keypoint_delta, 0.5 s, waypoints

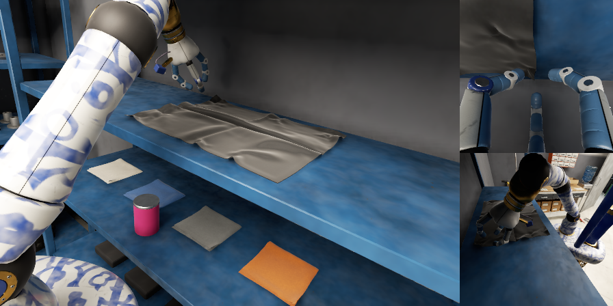R -83 140 851, 39 82 41, -40 -25 88, 40, tips 0 -28 147, 24 14 147, -24 14 147. Camera 1424, 4 39 92, 100 -10 0

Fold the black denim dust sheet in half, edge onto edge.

R530507539521489490522497492t500500500i500500500m500500500
